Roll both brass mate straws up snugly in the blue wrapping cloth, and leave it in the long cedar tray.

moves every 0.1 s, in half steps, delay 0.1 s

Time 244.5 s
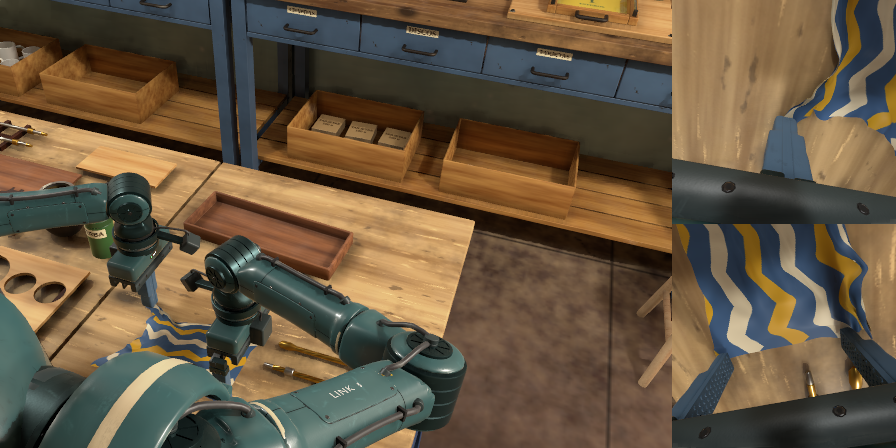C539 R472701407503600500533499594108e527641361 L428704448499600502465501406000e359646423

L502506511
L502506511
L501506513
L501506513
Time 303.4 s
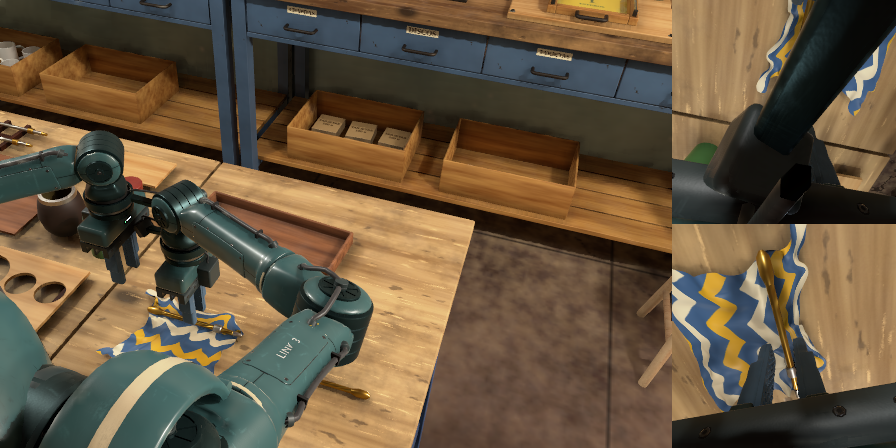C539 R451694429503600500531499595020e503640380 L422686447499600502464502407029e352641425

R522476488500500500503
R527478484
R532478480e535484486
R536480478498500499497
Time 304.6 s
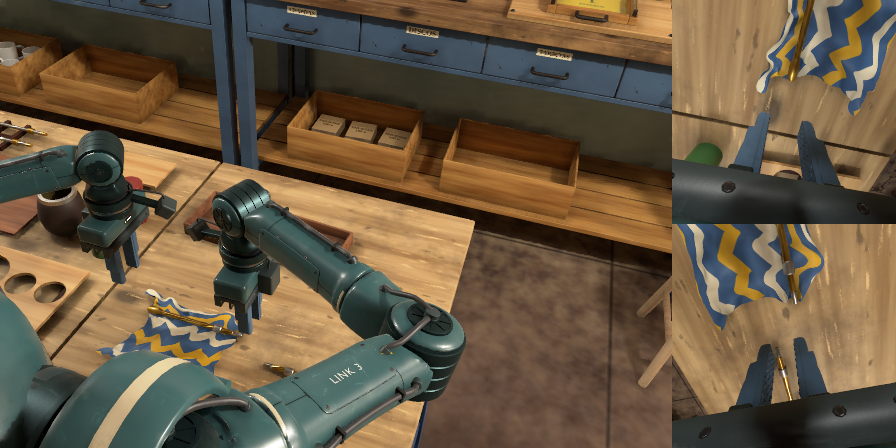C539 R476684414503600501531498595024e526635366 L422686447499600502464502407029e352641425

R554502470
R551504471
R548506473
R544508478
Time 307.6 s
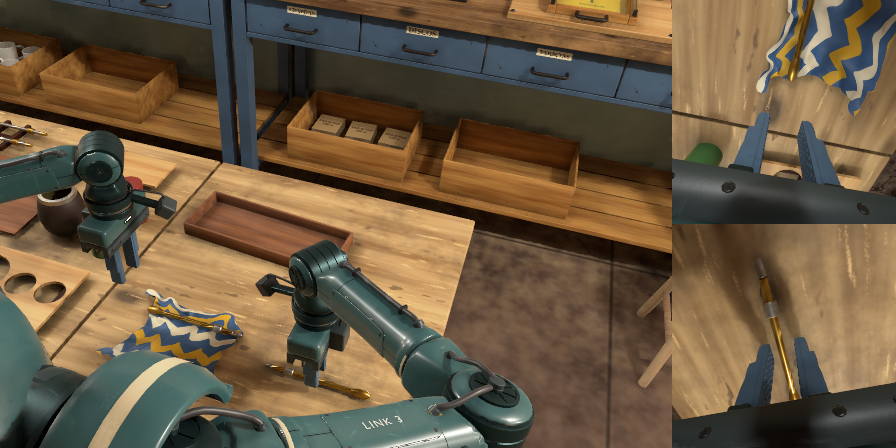C539 R499698402503600500531499595022e539637345 L422686447499600502464502407029e352641425

R500512500
hold
hold
hold
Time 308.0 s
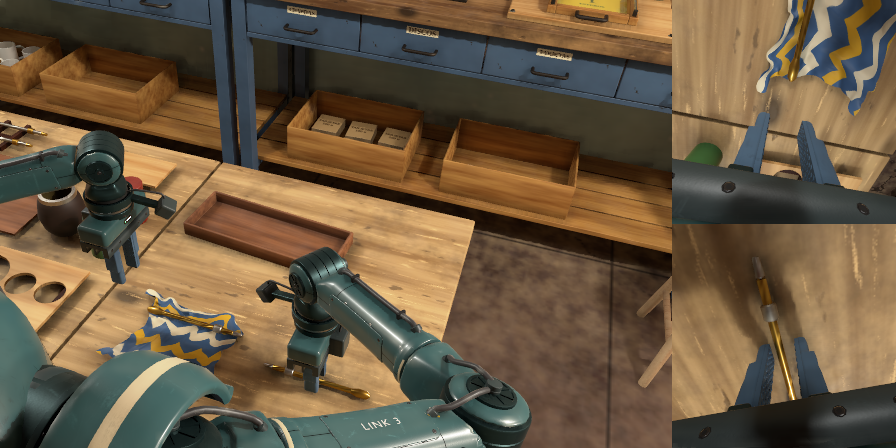C539 R499701402503600500531499595022e539638345 L422686447499600502464502407029e352641425

R500500500500500500496
hold
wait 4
R500500500500500500496
hold
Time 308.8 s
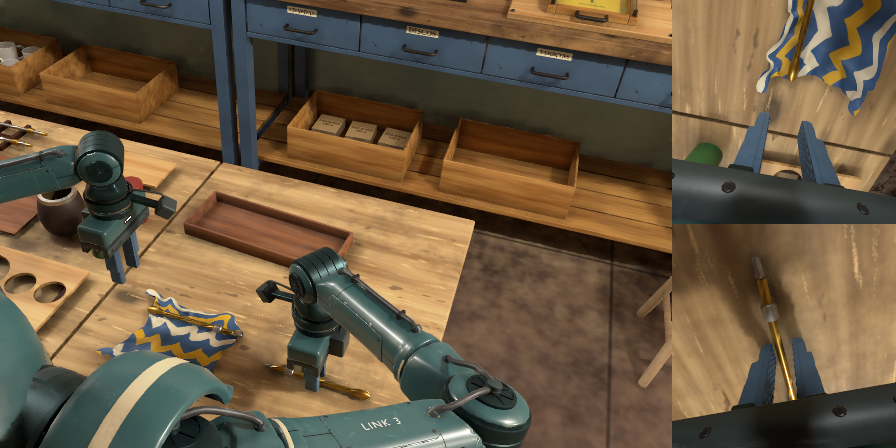C539 R499701402503600500531499595018e539638345 L422686447499600502464502407029e352641425

R500500500500500500496
hold
R500500500500500500497
hold
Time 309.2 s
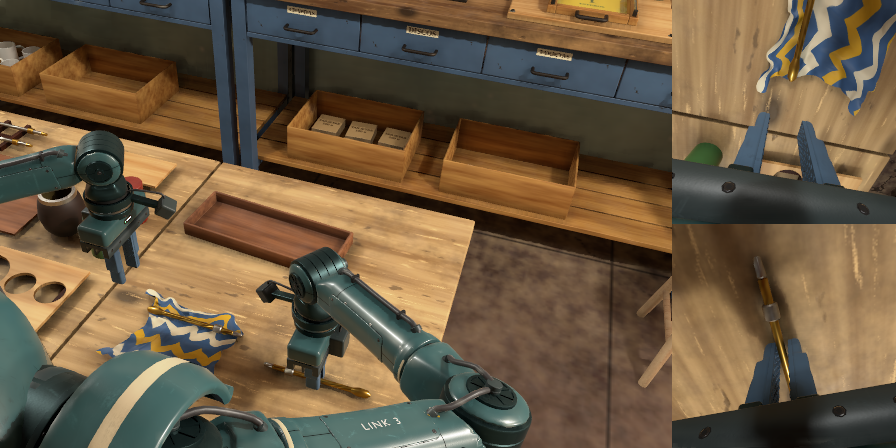C539 R499701402503600500531499595010e539638345 L422686447499600502464502407029e352641425

hold
hold
R500500500500500500497
hold
hold
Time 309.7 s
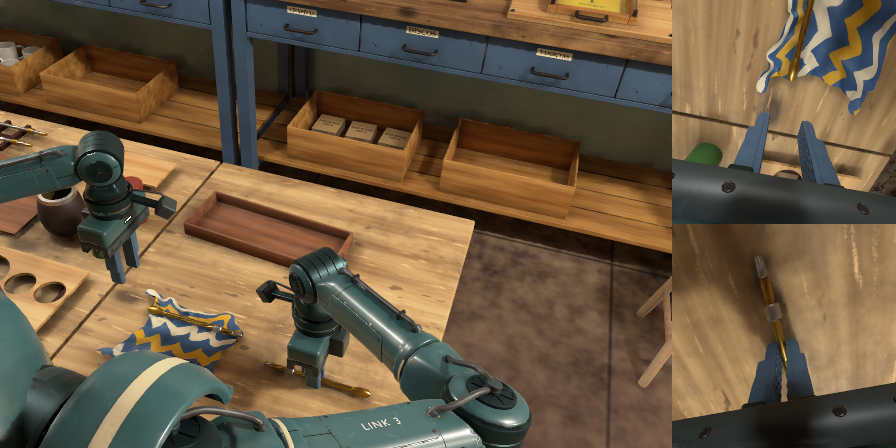C539 R499701402503600500531499595007e539638345 L422686447499600502464502407029e352641425

R499492502
R498484503
R495478504
R492476505
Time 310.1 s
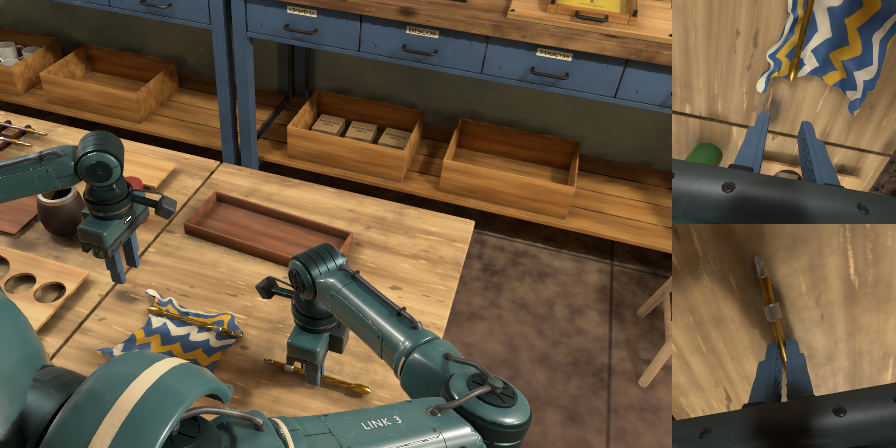C539 R499699403503600500531499595006e539637345 L422686447499600502464502407029e352641425

R487476506
R481476507
R477476509
R474476512
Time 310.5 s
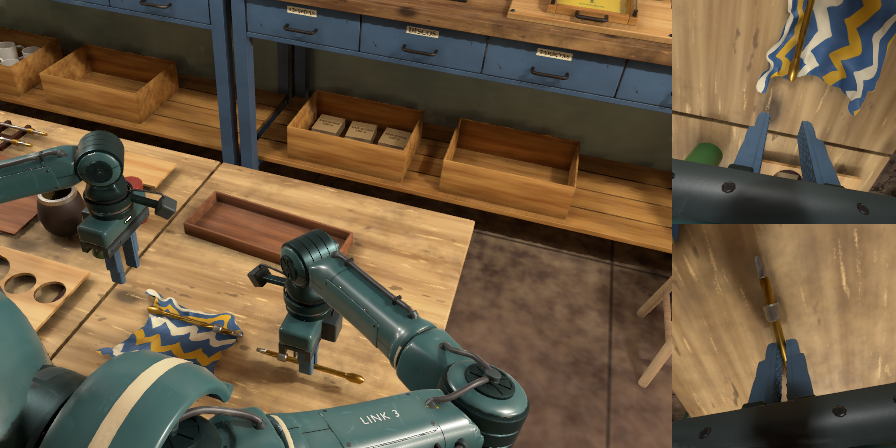C539 R496694404503600500531499595006e539636347 L422686447499600502464502407029e352641425

R468478513
R462480516
R457482520
R454484521
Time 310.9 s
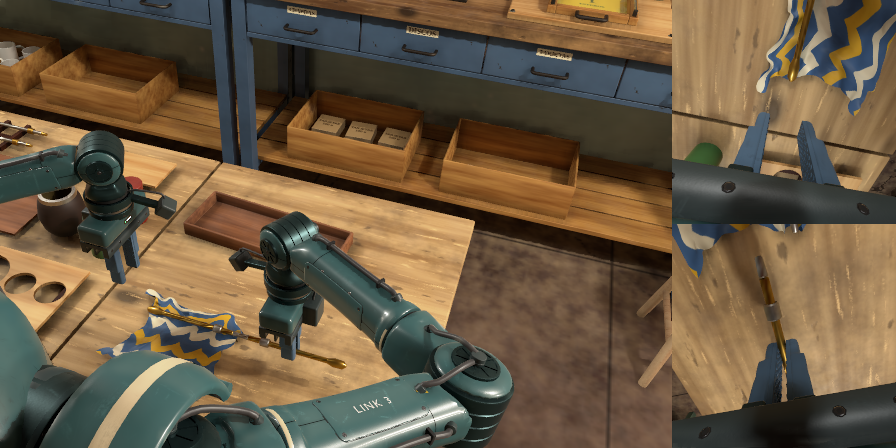C539 R489689407503600500531499595006e536636352 L422686447499600502464502407029e352641425

R448486522
R444488521
R442490525
R441492526
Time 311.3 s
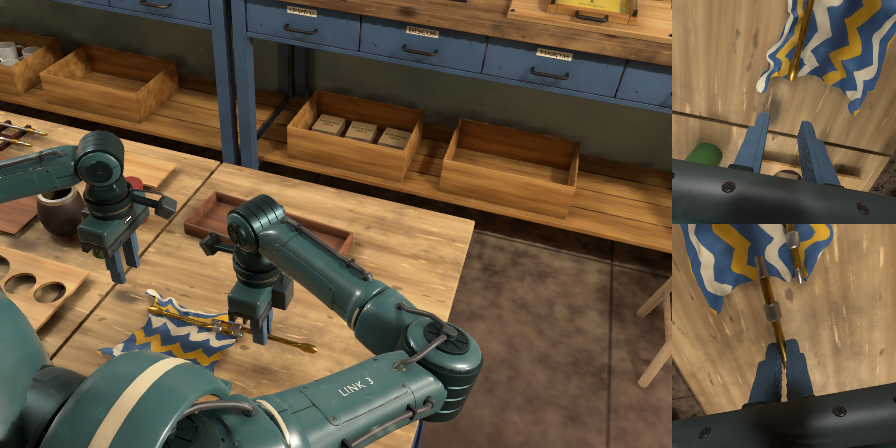C539 R478686412503600500531499595006e530636361 L422686447499600502464502407029e352641425

R442496525e461496544
R443500523
R443502523
R446504522
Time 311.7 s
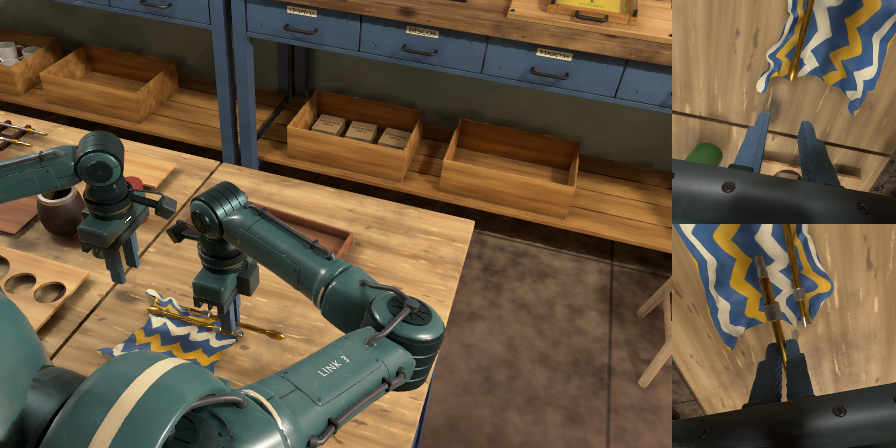C539 R466686417503600500531499595006e522636370 L422686447499600502464502407029e352641425

R449508520
R456512517
R462514516
R465514514
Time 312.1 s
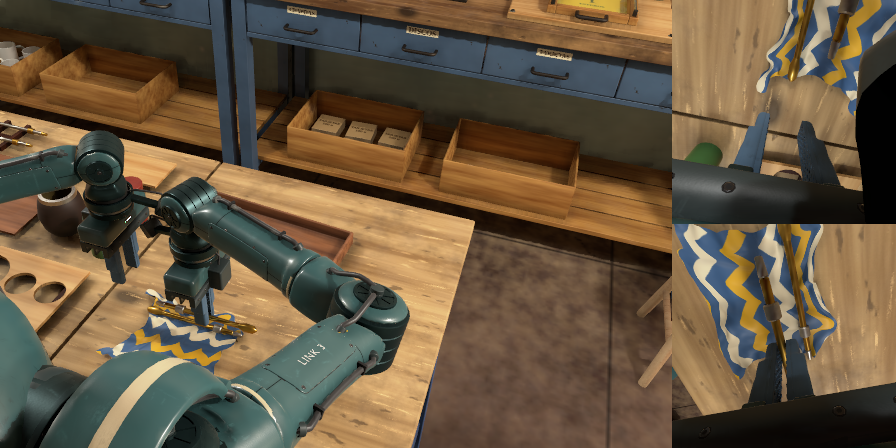C539 R455688421503600500531499595006e513637376 L422686447499600502464502407029e352641425

R471516512
R476516511
R482518510
R484518506
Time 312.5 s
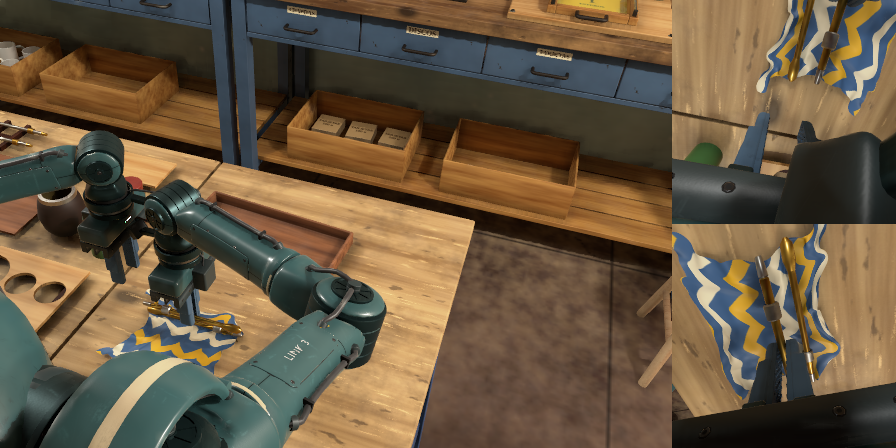C539 R450691424503600500531499595006e507639379 L422686447499600502464502407029e352641425

R488518504
R491518504
R495518504
R497514501
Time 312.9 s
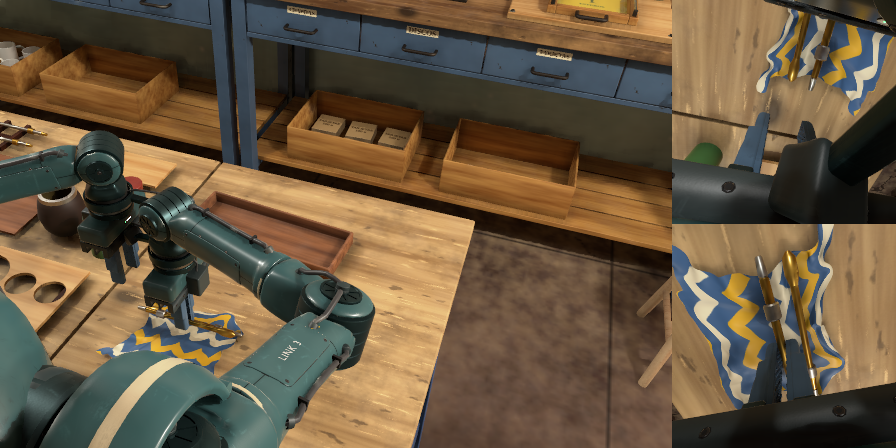C539 R447695424503600500531499595006e504641380 L422686447499600502464502407029e352641425

R500508500
hold
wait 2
R500502500
R500504500
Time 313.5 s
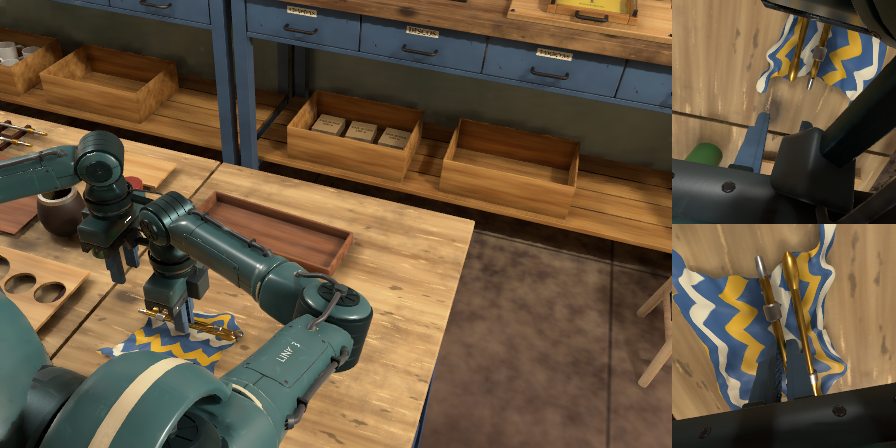C539 R447697425503600500531499595006e503642380 L422686447499600502464502407029e352641425

R499506497
R501508498
R500508500
R502510501
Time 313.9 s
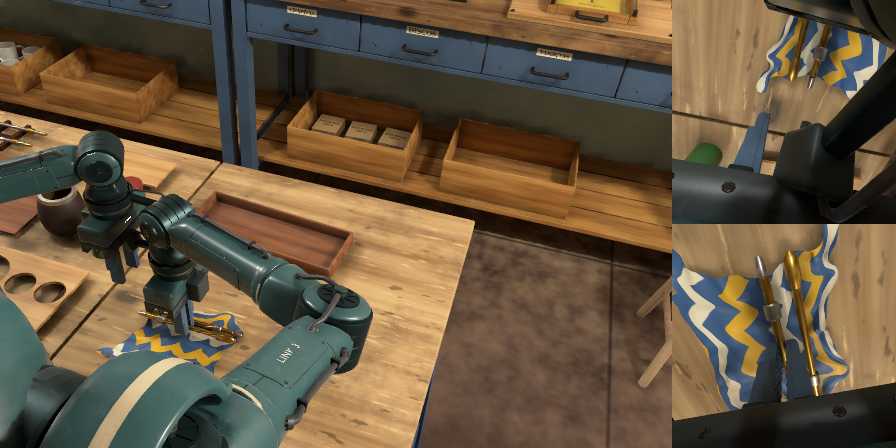C539 R447698424503600500531499595006e503642379 L422686447499600502464502407029e352641425

R500508500
R500506500
R499504502
hold
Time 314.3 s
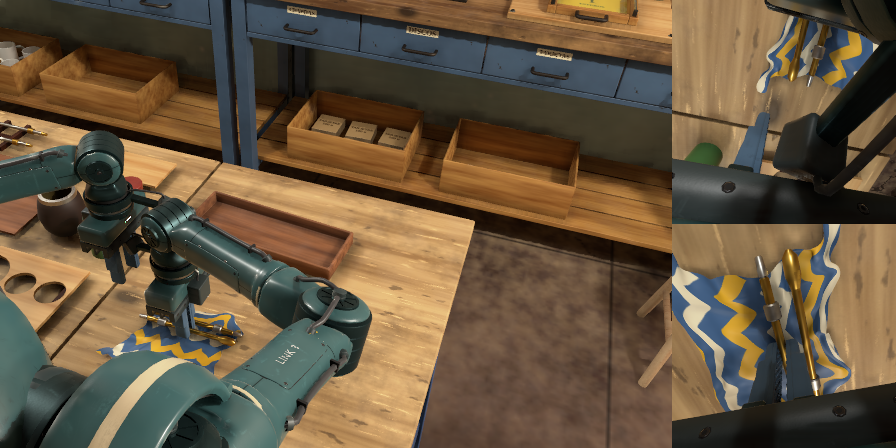C539 R447699424503600500531499595006e503643379 L422686447499600502464502407029e352641425

hold
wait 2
R501502498
hold
R500504500
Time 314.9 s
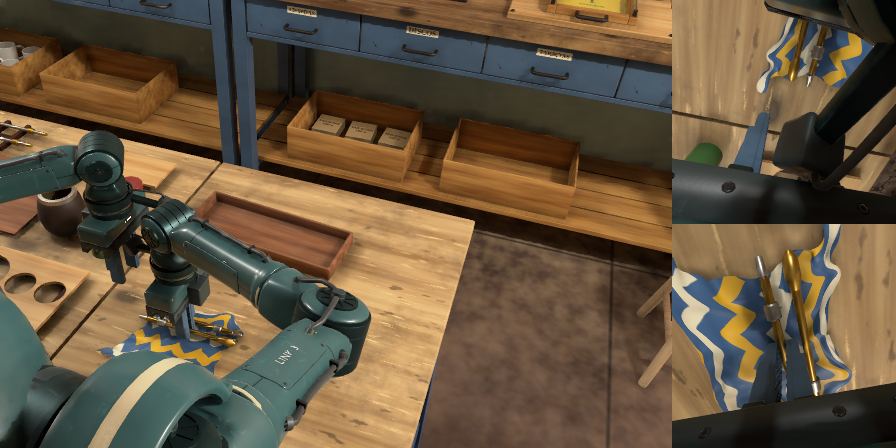C539 R447700424503600500531499595006e503643379 L422686447499600502464502407029e352641425

hold
hold
hold
R500500500500500500506
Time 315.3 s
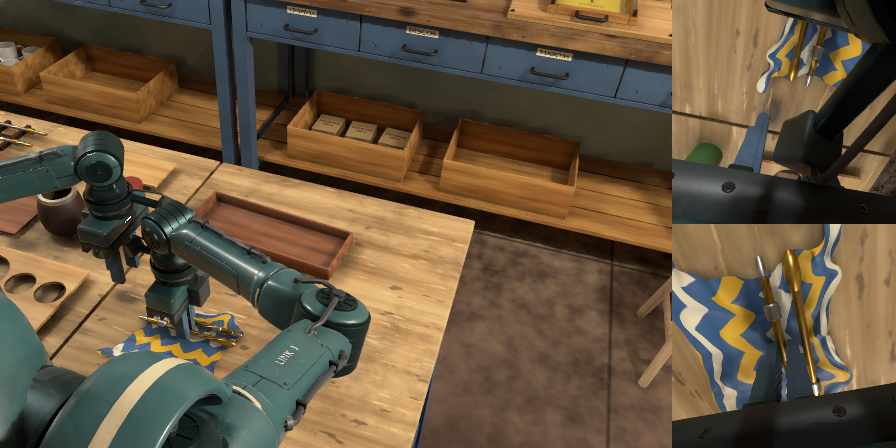C539 R447700425503600500531499595006e503643379 L422686447499600502464502407029e352641425

hold
hold
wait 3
R501492498
R503484499500500500504
